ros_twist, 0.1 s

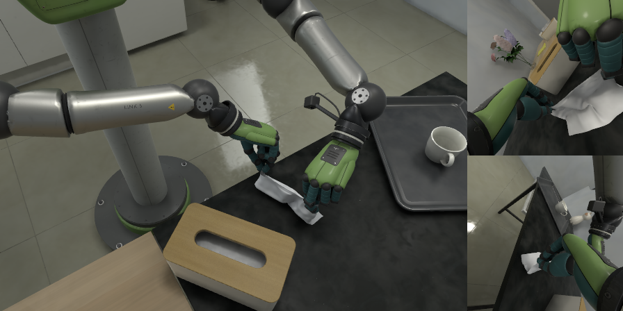R 526 190 77, 37 -4 -93, 25 97 6, 0, tips 15 42 125, 24 48 125, 8 50 127, -11 43 56, -22 42 51. L 667 217 89, 27 -20 -94, -25 93 -27, 0, tips 15 -41 126, 25 -49 125, 8 -49 127, -10 -43 56, -22 -42 51. Camera 882 -97 708, -52 31 -80, 52 86 -1

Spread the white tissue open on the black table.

right_twist: {linear: {x: -0.002, y: 0.007, z: -0.049}, angular: {x: 0.00, y: 0.00, z: 0.00}}
right_gripper: {position: 0.000}
right_thumb: {thumb_x: 0.000, thumb_y: 0.000, thumb_z: 0.000}
right_index: {index_x: 0.000, index_y: 0.000, index_z: 0.000}
right_middle: {middle_x: 0.000, middle_y: 0.000, middle_z: 0.000}
right_ring: {ring_x: 0.000, ring_y: 0.000, ring_z: 0.000}
right_little: {little_x: 0.000, little_y: 0.000, little_z: 0.000}
left_twist: {linear: {x: -0.004, y: 0.011, z: -0.066}, angular: {x: 0.00, y: 0.00, z: 0.00}}
left_gripper: {position: 0.000}
left_thumb: {thumb_x: 0.000, thumb_y: 0.000, thumb_z: 0.000}
left_index: {index_x: 0.000, index_y: 0.000, index_z: 0.000}
left_middle: {middle_x: 0.000, middle_y: 0.000, middle_z: 0.000}
left_ring: {ring_x: 0.000, ring_y: 0.000, ring_z: 0.000}
left_little: {little_x: 0.000, little_y: 0.000, little_z: 0.000}
